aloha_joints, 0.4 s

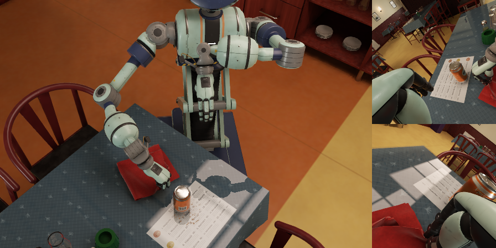R joints 53 46 -51 82 83 -65 -33, 607 -255 16, -1 -1 -100, 56 83 -2, 0, tips 15 38 126, 24 49 125, 7 50 126, -10 40 66. L joints 113 8 -85 107 77 -97 98, 444 -85 287, 0 0 -100, -100 0 0, 96, tips 15 12 123, 21 -106 124, 4 -106 125, -13 -107 122. Torso joints 293. Camera 1411 -251 1384, -63 7 -78, 10 99 1
[1.969, 0.132, -1.481, 1.876, 1.339, -1.700, 1.717, 1.00, 0.015, 0.012, 0.123, 0.021, -0.106, 0.124, 0.004, -0.106, 0.125, -0.013, -0.107, 0.122, 0.930, 0.808, -0.887, 1.439, 1.453, -1.137, -0.583, 0.00, 0.015, 0.038, 0.126, 0.024, 0.049, 0.125, 0.007, 0.050, 0.126, -0.010, 0.040, 0.066, 0.293]

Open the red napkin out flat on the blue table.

[1.969, 0.131, -1.481, 1.874, 1.339, -1.700, 1.716, 1.00, 0.015, 0.012, 0.123, 0.021, -0.106, 0.124, 0.004, -0.106, 0.125, -0.013, -0.107, 0.122, 0.927, 0.809, -0.888, 1.436, 1.454, -1.136, -0.587, 0.00, 0.017, 0.058, 0.118, 0.021, 0.040, 0.121, 0.006, 0.042, 0.121, -0.010, 0.040, 0.061, 0.293]
